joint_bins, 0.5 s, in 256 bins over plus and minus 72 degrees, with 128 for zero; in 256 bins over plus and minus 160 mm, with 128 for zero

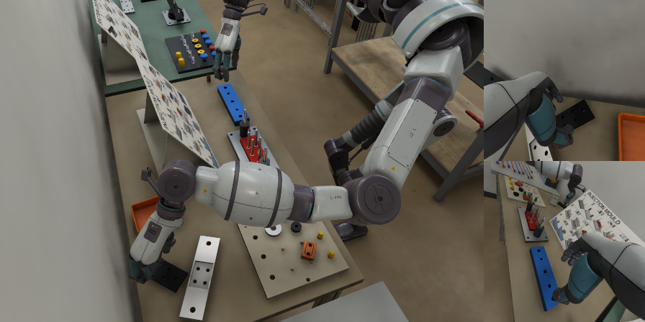R joints 107 60 -79 126 79 -59 12, 611 -123 141, 1 -1 -100, 58 82 0, 71, tips 21 12 153, 34 103 155, 9 104 155. L joints 85 46 -44 73 27 -86 65, 900 535 50, 1 1 -100, -62 -79 -2, 39, tips 22 -17 145, 22 -99 146, 9 -54 93. Torso joints 429. Base. Camera 756 941 885, -12 -64 -76, -98 18 0

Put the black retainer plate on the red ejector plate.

128 128 128 128 128 128 128 153 128 128 128 128 128 128 128 128 128 125 126 127 125 126 133 131 78 129 126 123 130 131 124 128 128 128 127 128 128 128
